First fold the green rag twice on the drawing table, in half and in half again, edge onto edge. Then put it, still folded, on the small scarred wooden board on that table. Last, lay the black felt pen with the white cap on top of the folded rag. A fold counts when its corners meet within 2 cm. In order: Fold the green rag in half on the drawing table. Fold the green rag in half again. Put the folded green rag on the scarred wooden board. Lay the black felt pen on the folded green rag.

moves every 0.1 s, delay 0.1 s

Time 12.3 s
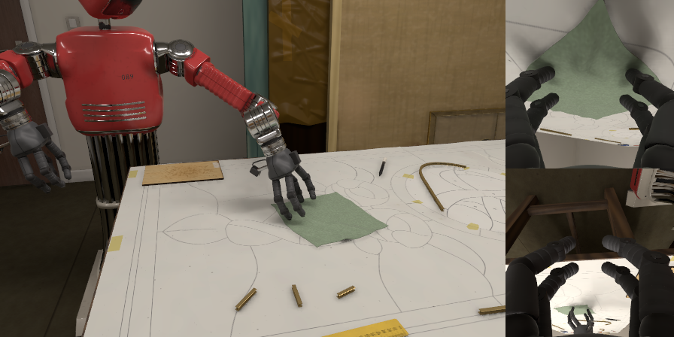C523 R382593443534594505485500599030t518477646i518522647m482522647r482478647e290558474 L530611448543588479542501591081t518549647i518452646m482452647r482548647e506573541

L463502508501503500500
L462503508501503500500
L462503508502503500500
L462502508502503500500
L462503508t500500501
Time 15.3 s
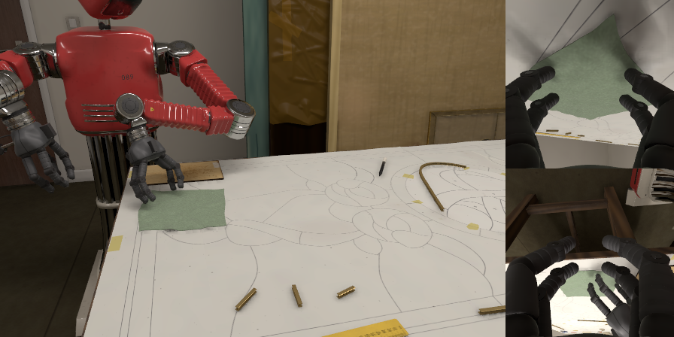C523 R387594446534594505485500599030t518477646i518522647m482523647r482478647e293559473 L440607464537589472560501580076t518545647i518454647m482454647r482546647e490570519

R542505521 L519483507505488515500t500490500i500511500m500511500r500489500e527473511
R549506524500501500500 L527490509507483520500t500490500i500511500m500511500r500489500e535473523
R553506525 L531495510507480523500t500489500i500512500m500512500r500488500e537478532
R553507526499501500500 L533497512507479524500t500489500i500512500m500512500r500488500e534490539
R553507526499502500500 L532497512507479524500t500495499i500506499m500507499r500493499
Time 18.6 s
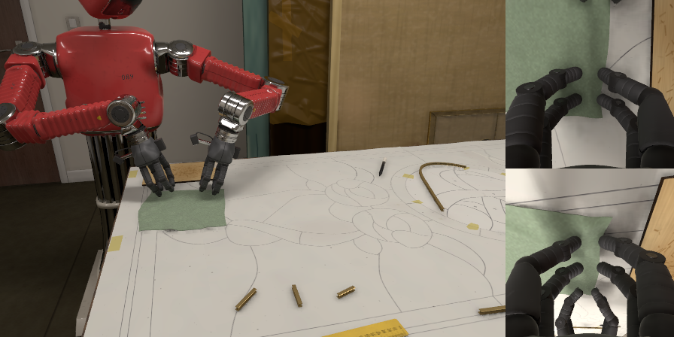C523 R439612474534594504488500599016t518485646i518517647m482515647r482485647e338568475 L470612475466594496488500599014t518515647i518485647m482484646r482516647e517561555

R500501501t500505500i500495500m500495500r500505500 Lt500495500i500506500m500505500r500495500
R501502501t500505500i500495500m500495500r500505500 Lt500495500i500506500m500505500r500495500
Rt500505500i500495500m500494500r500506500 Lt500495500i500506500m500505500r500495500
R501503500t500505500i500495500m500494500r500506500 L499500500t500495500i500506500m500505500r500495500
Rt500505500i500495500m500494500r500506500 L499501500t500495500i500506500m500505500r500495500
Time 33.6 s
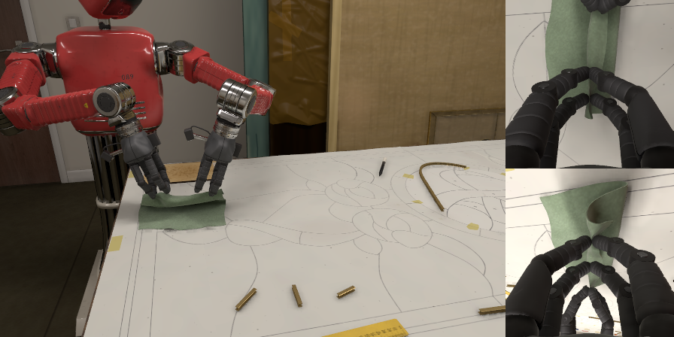C523 R443602442535593490494513599000t518495648i518511648m482506649r482495649e345557474 L472602443465594497489499599000t518505648i518494649m482493647r482508647e502559526

R502521483497501500500t500511495i500485494m500484492r500516492 L501522481
R502517488497501500500t500510495i500486494m500485493r500515493 L501519487
R500510493t500507497i500490496m500489495r500511495 L500510494
L500503499
hold
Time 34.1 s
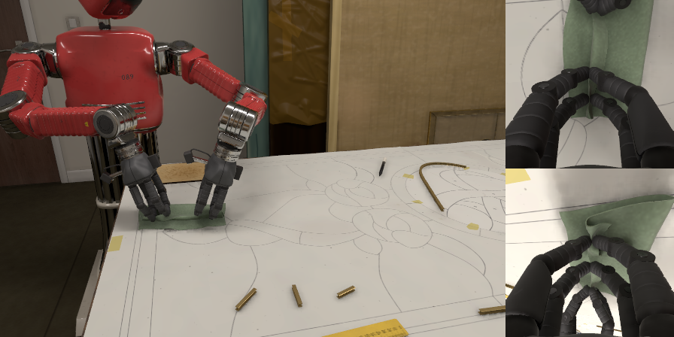C523 R444610436535593487496516599000t518495648i518511648m482506649r482495649e348560475 L472610437465594497489499599000t518505648i518494649m482493647r482508647e497561521

hold
hold
hold
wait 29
R500498503t500504497i500492497m500492496r500508496 L499498503t500491495i500516492m500513494r500486494
R500497505t500494499i500501499m500503498r500496498 L499498505t500503498i500501496m500500497r500499497
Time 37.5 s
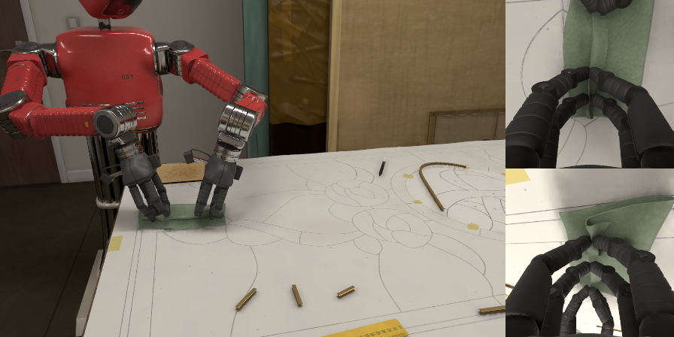C523 R444610436535593486496516599000t518495648i518511648m482506649r482495649e347560475 L472610437465594496489500599000t518505648i518494649m482493647r482508647e497561521

R499497506t500484499i500511499m500514498r500485498 L499497505t500513499i500486498m500487499r500512499
R499497505t500483500i500514500m500517499r500482499 L500497505t500514499i500482499m500484500r500516500
R499497505t500488500i500512500 L500498505500501500500t500515500m500485501r500516501
R499497505m500508500 L500498505m500492500r500508500
R499497505 L499498506m500497500r500503500e505498504
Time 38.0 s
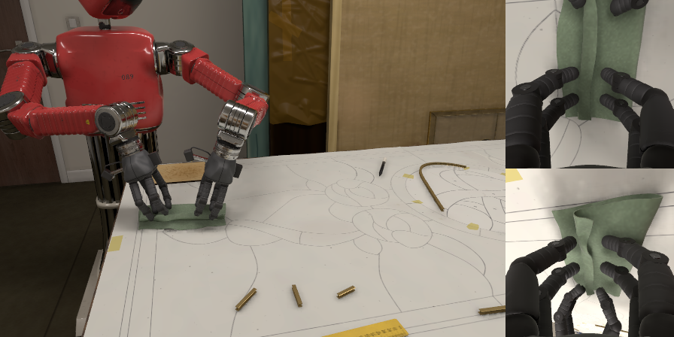C523 R444610439535593486496516599030t518477647i518523647m482522647r482478647e346560475 L472609439465594497490500599028t518522646i518478647m482477647r482523647e498561523

Lt500501500
R501498494 L500500493
R502500483 L502503482
R503500476 L502502475
R503498474 L502499473
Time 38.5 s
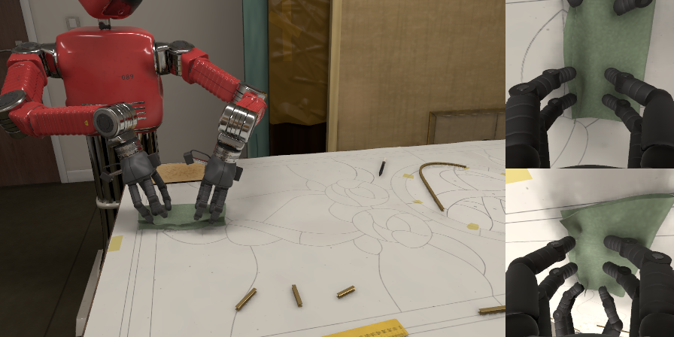C523 R444610433535593487496516599032t518477647i518524647m482524647r482476647e349559476 L473611434465594497490499599032t518524647i518476647m482476647r482524647e494559518

R502492476 L502491475
R500488480 L502485481499501499500
R496481485 L502481492498507498500
R489476488 L502482502497516496500
R473479484 L504489510496526494500
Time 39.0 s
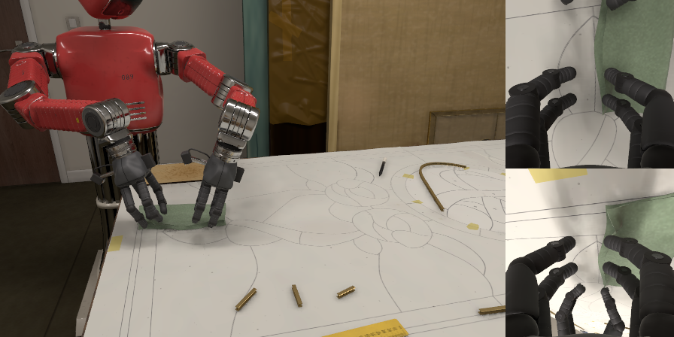C523 R444604423535593487496516599032t518477647i518524647m482524647r482476647e355553476 L474605426466594498498501600032t518524647i518476647m482476647r482524647e486553509

R460483478e467494486 L505494514494533493500
R453486475 L504498515494537493500
R451485474 L504498516494538493500
R450484473 L505498517494539492500e514498511
R450485473 L505498517494539492500e516497512
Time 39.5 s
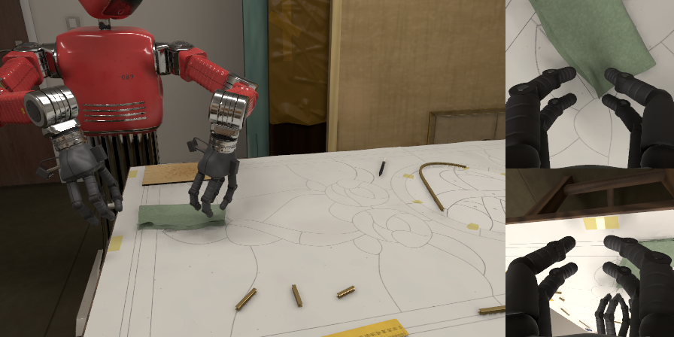C523 R421596410535593486496516599032t518477647i518524647m482524647r482476647e339550470 L477603433481598505559507580032t518524647i518476647m482476647r482524647e490552512

R451485474 L505498516494538493500
R453487475 L504499516495536493500
R462488480 L503499513496531494500
R468489483500500500500 L503498512496526495500
R477492488 L503498509497518497500
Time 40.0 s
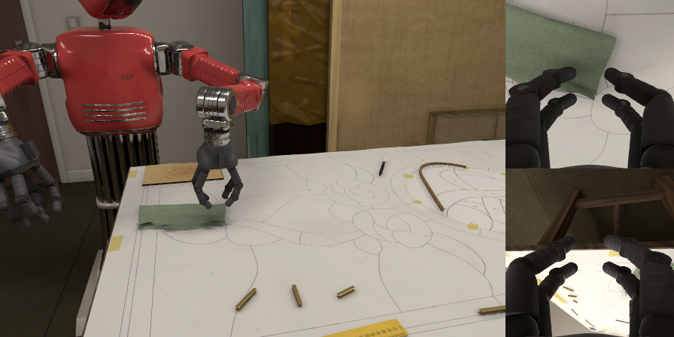C523 R395589395535593487496516599032t518476647i518524647m482524647r482476647e324546467 L480603442498600502598501522032t518524647i518476647m482476647r482524647e499552520

R484494492 L502498506498512498500
R491497496 L501499503499507499500
hold
hold
hold
R500498501 L500509499
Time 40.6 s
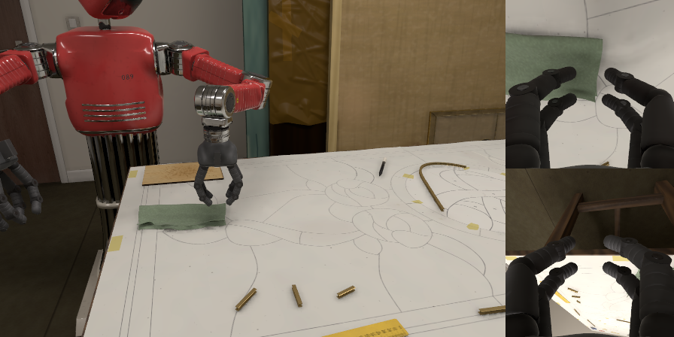C523 R391588393535593487496516599032t518476647i518524647m482524647r482476647e323545467 L480603443500600500600500510032t518524647i518476647m482476647r482524647e501552522

L500519498
L500522498
L500517498
L500509499
L500502500
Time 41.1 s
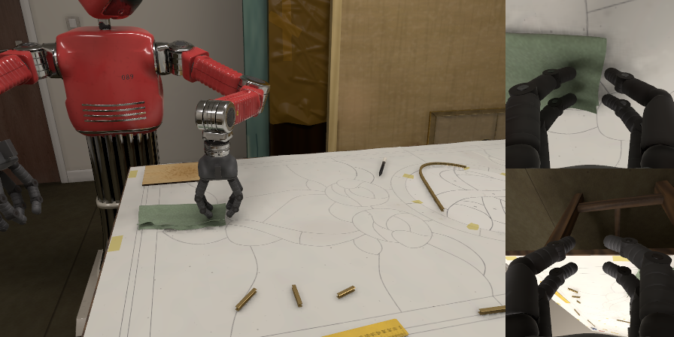C523 R391588393535593487496516599032t518477647i518524647m482524647r482476647e323545467 L480612442500600500599500510032t518524647i518476647m482476647r482524647e499556522

hold
hold
Lt500497500i500504500m500504500r500496500
Lt500495500i500506500m500505500r500495500
Lm500505500r500495500
Lt500495500i500506500m500505500r500495500
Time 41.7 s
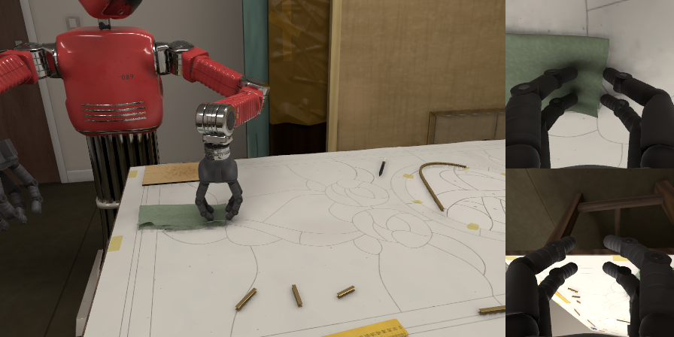C523 R391588393535593487496516599032t518476647i518524647m482524647r482476647e323545467 L480613441500600500599500510026t518521646i518479647m482478647r482521647e499556521

L500499501t500495500i500506500m500505500r500495500
L500501501t500495500i500506500m500505500r500495500
L500502501t500495500i500506500m500505500r500495500
L500503501t500495500i500506500m500505500r500495500
Lt500495500i500505500m500505500r500495500
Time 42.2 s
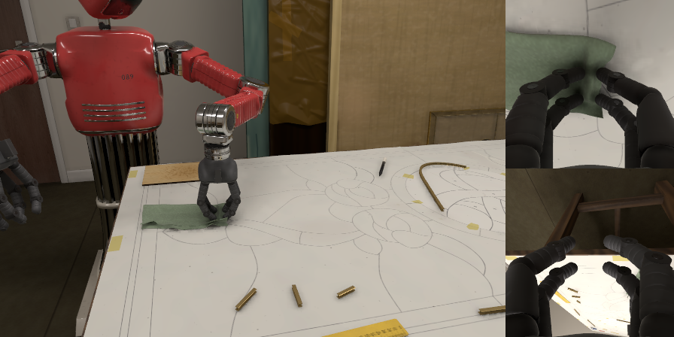C523 R391587393535593487496516599032t518476647i518524647m482524647r482476647e323545467 L480613441500600500599500510011t518514647i518487647m482485647r482514647e499556522

L501504501t500495500i500505500m500505500r500495500
Lt500495500i500505500m500505500r500495500
L500503501t500495500i500505500m500505500r500495500
Lt500494500i500500499m500505500r500494500
Lt500499499i500500499m500506499r500493499
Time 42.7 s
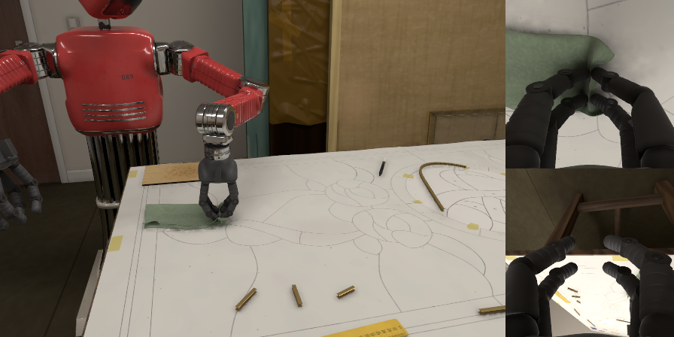C523 R391587393535593487496516599032t518476647i518524647m482524647r482476647e323545467 L480613441500600500599500510001t518508648i518492647m482491647r482509648e499556521

Lt500497499i500503499m500503499r500497499
L500504501t500494497i500510497m500508496r500491496
Lt500490496i500514495m500513494r500486494
L500503501t500488495i500517493m500516493r500483492
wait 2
L494486501
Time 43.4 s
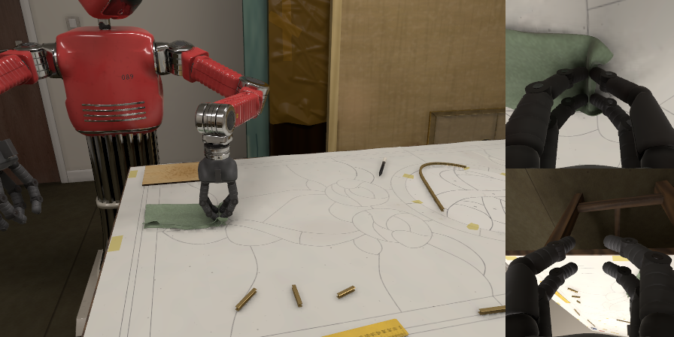C523 R391587393535593487496516599032t518476647i518524647m482524647r482476647e323545467 L480613441500600500599500510000t518507647i518491647m482491647r482508648e499556521

L486473501501501500500
L476466500500502500500
L468470501
L462477500500501500500
L459488499501501500500
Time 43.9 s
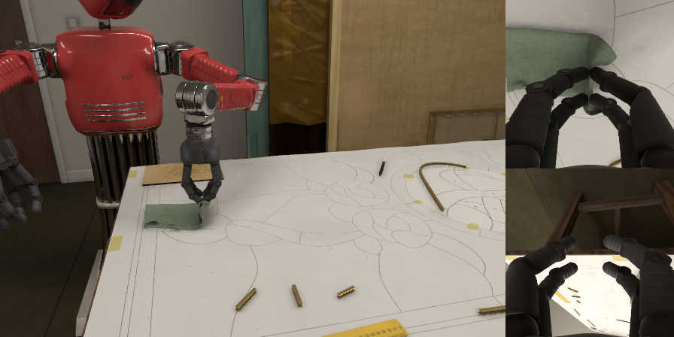C523 R391587393535593487496516599032t518476647i518524647m482524647r482476647e323545467 L469600441500600500600500508000t518507648i518491648m482491647r482508648e497552518

L459501499500502500500
L460512499500502500500
L468519500
L474521500e488509494
L480520501500501500500
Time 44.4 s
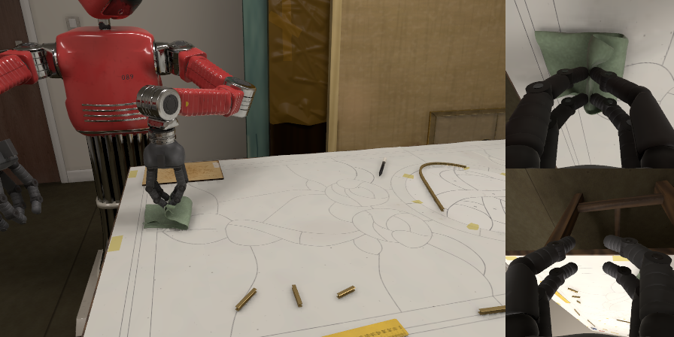C523 R391588393535593487496516599032t518476647i518524647m482524647r482476647e323545467 L447606440500600501600500506000t518507648i518491648m482491647r482508648e487556511

L485516500
L492510501
Li500517492
hold
hold
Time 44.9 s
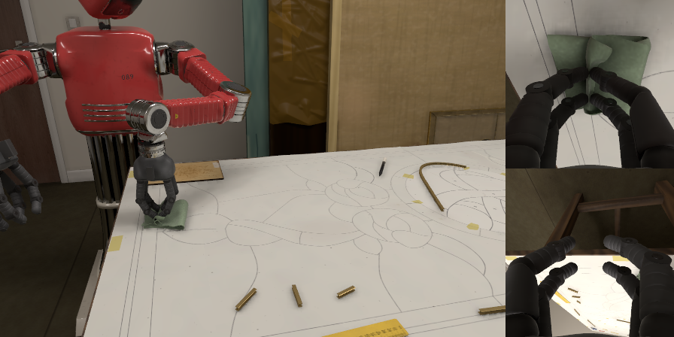C523 R391587393535593487496516599032t518476647i518524647m482524647r482476647e323545467 L443611440500600501600500505000t518507648i518491648m482491647r482508648e485558510

hold
L502498500r500484492
L504498501t500496496i500509495m500508495r500492495
L505498501t500509498i500495498m500494498r500506498
L505498501t500517499i500485499m500484499r500516499
L505498501t500518500i500482500m500482500r500518500
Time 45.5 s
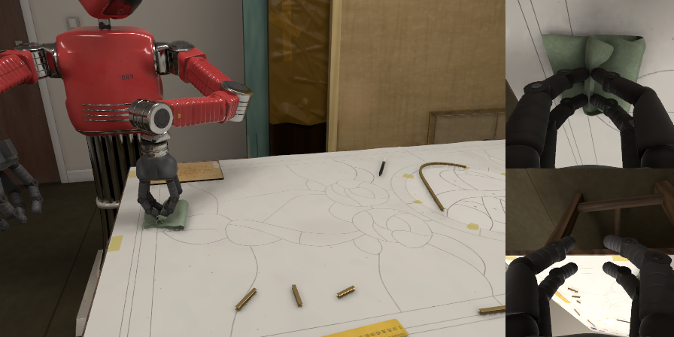C523 R391588393535593487496516599032t518476647i518524647m482524647r482476647e323545467 L445611440500600501600500505006t518512646i518490646m482490645r482510646e486558511

L505497501t500511501i500487501m500487501
L505497501t500503500r500506500
Lm500499500
L493500499
L483501498
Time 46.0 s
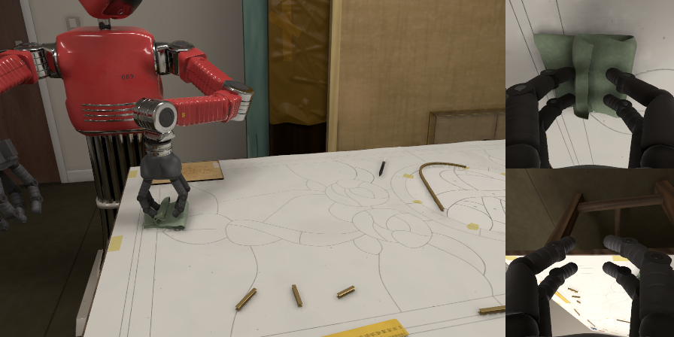C523 R391587393535593487496516599032t518477647i518524647m482524647r482476647e323545467 L446610440500600501600500505035t518525646i518475647m482474646r482526646e486558511

L475500497
L471499497
L471499497
L472498498
L475493498
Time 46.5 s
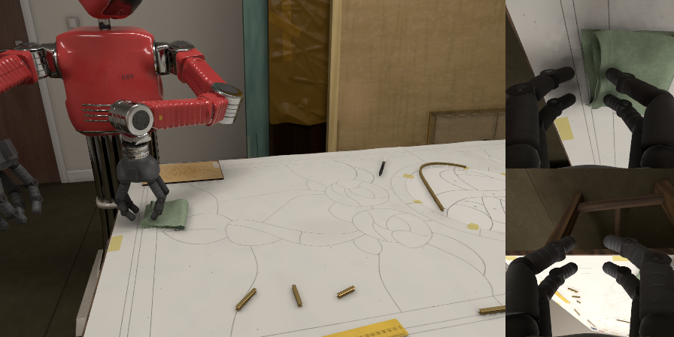C523 R391588393535593487496516599032t518476647i518524647m482524647r482476647e323545467 L432611438500600501600500505035t518525646i518474647m482475646r482526646e477559505

L480487499
L494481501
L511479503
L530483505e524490511
L544490508
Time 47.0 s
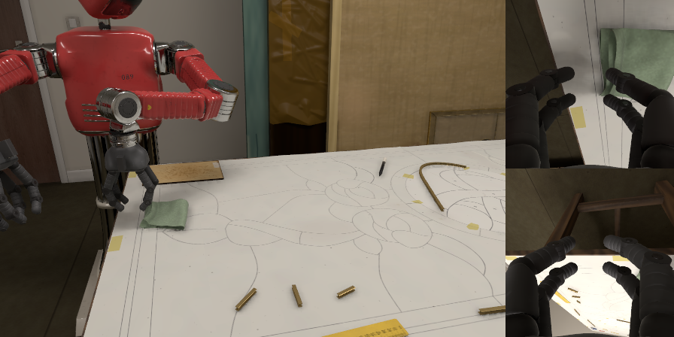C523 R391588393535593487496516599032t518476647i518524647m482524647r482476647e323545467 L433603439500600500600500505035t518525646i518474647m482475646r482526646e479555505

L547493508500500501500
L542494507
L532495506499500500500
L522496505
L512497503
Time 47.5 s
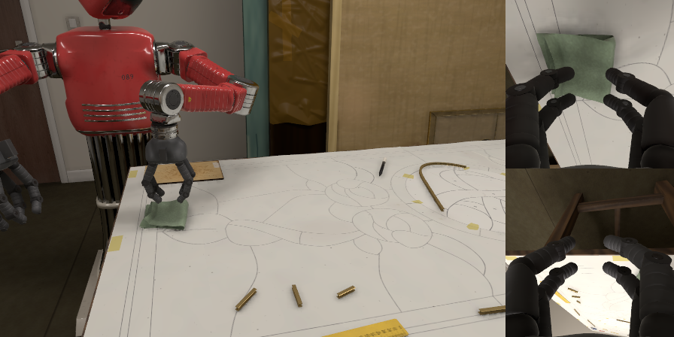C523 R391588393535593487496516599032t518476647i518524647m482524647r482476647e323545467 L452601442499600499600501505035t518525646i518474647m482475646r482526646e491554513

hold
L500499501
hold
L498499499
L489502492
L478505484
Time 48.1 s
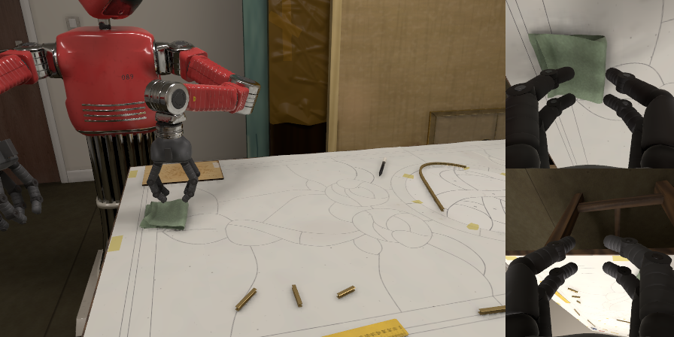C523 R391587393535593487496516599032t518476647i518524647m482524647r482476647e323545467 L452601441500600500600500505035t518525646i518474647m482475646r482526646e490554513

L471507479
L471507478
L472507478
L474506480
L479507486
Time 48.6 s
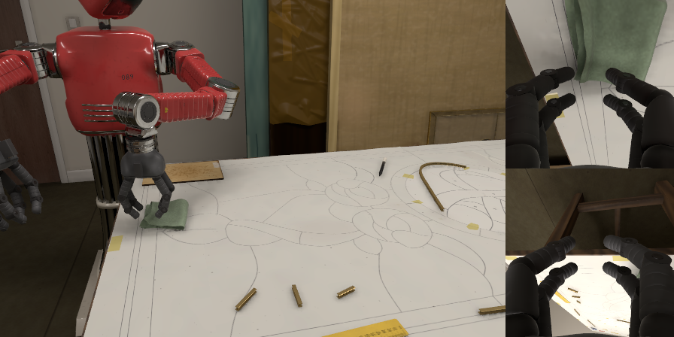C523 R391588393535593487496516599032t518477647i518524647m482524647r482476647e323545467 L439606430500600500600500505035t518525646i518474647m482475646r482526646e477554504

L484508491
L489508495
L492508497
L494508498
L495507499
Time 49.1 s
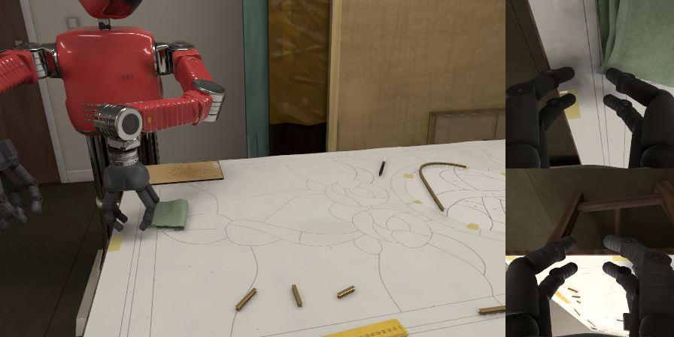C523 R391588393535593487496516599032t518476647i518524647m482524647r482476647e323545467 L431611425500600500600500505035t518525646i518474647m482475646r482526646e467555500

L497503500
L498499500
L499491500
L499485501
L504481504
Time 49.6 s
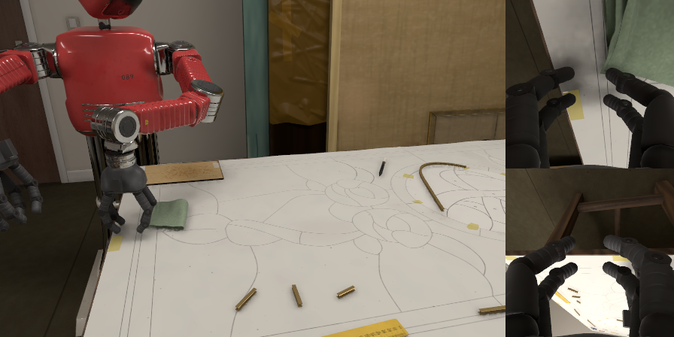C523 R391588393535593487496516599032t518476647i518524647m482524647r482476647e323545467 L430610425500600500600500505035t518525646i518474647m482475646r482526646e466555499

L511482508e515491503
L519486513
L525490518
L527495519
L527499518501499500500
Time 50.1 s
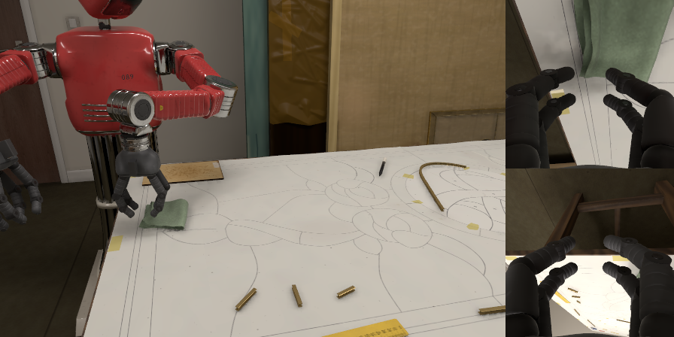C523 R391588393535593487496516599032t518476647i518524647m482524647r482476647e323545467 L441604432500600499600500505035t518525646i518474647m482475646r482526646e479553505

L525502517
L524504517501498500500
L521504515
L517504512
L509502507
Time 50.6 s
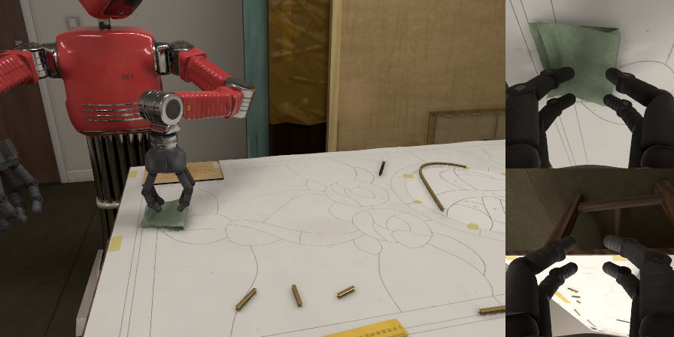C523 R391588393535593487496516599032t518476647i518524647m482524647r482476647e323545467 L453606440500600500600500508035t518525646i518474647m482475646r482526646e489556513

L503499503
L500498501500499499500
hold
L499499501500500500500
hold
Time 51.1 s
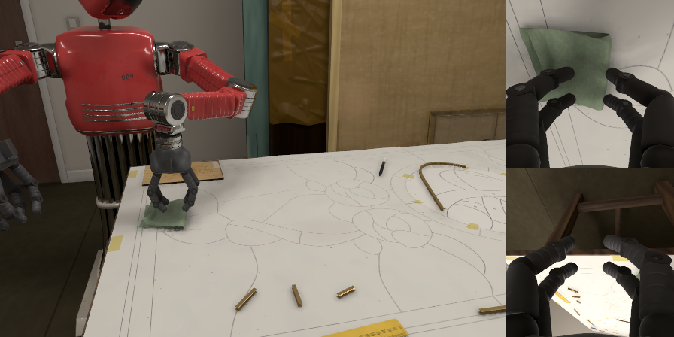C523 R391588393535593487496516599032t518476647i518524647m482524647r482476647e323545467 L453606440500600500600499508035t518525646i518474647m482475646r482526646e490556513

L499505500
L500511499
L499513500
L499510500
hold
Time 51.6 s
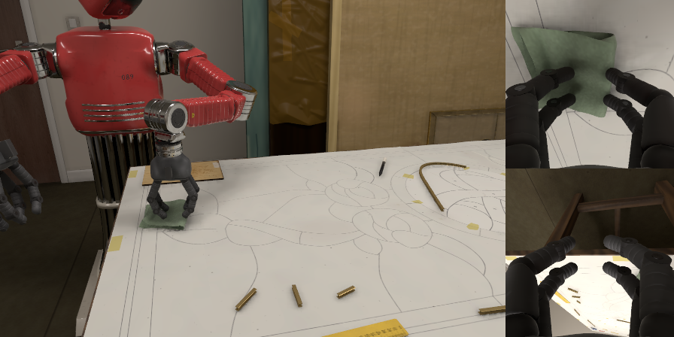C523 R391588393535593487496516599032t518476647i518524647m482524647r482476647e323545467 L453611440500600501600500508035t518525646i518474647m482475646r482526646e489558513

L500500501
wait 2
Lt500499500i500502500m500501500r500499500
L500500501t500496500i500505500m500504500r500496500
L500502501
L500503501t500496500i500505500m500504500r500496500
L500503500t500496500i500505500m500504500r500496500
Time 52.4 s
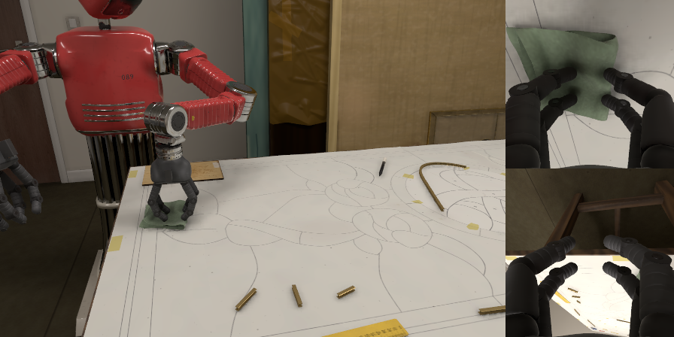C523 R391587393535593487496516599032t518476647i518524647m482524647r482476647e323545467 L453613440500600500600500508028t518522646i518478647m482478646r482522646e489559513

Lt500496500i500505500
L501503501500500500500t500496500i500504500m500504500r500496500
Lt500496500i500504500
Lt500496501i500504501m500504501r500497501
L500503501t500496501i500504501r500497501
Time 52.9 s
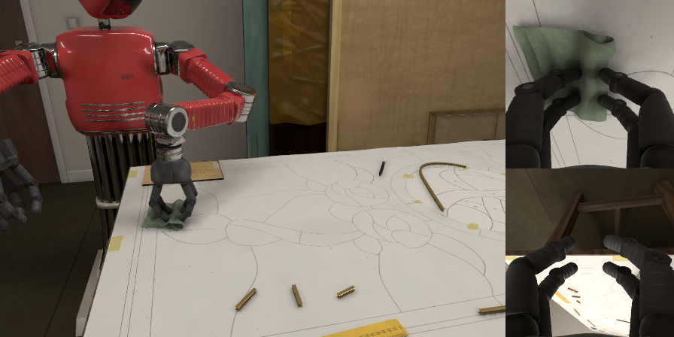C523 R391588393535593487496516599032t518476647i518524647m482524647r482476647e323545467 L453613440500600500600500508017t518517646i518484646m482482646r482518646e489559513

L500504501t500495500i500504500m500504500r500496500
L501504501t500494499i500505500m500505500r500495500
Lt500493499i500506500m500505500r500495500
Li500501500m500505500r500496500
L501503501t500499499m500505500r500495500
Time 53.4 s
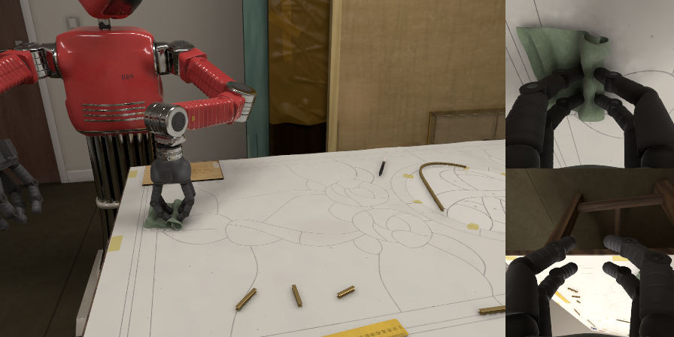C523 R391587393535593487496516599032t518476647i518524647m482524647r482476647e323545467 L453613440500600500600500508010t518511647i518486647m482486647r482513646e489559513

Lm500506500r500495500
Lm500506499r500495500
Lt500498499i500503499m500503498r500498499
Lt500494498i500508497m500508496r500493497
Lt500491496i500513495m500513494r500488494
Lt500490496i500515494m500515494r500486494
